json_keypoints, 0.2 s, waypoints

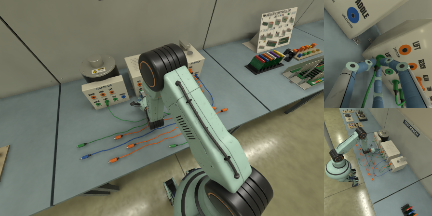R 583 100 50, 97 0 -24, 12 -87 48, 11, tips 0 -13 146, 12 7 146, -12 7 147. Base. Head -22 55. Camera 39 183 670, 53 -21 -82, -38 -93 0
{"arm": {"points": [466.2, 99.6, 79.0, 580.7, 113.5, 42.5, 584.6, 86.8, 57.4], "thumb": [0.0, -13.4, 146.3], "index": [11.5, 6.5, 146.5], "middle": [-11.8, 6.8, 146.8]}, "base": [0.0, 0.0, 0.000], "head": [-0.385, 0.961]}

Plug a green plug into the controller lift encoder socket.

{"arm": {"points": [468.1, 98.8, 80.0, 583.2, 108.1, 46.1, 585.7, 90.7, 55.8], "thumb": [0.0, 0.6, 138.3], "index": [-7.5, -3.5, 134.5], "middle": [8.2, -5.2, 134.8]}}
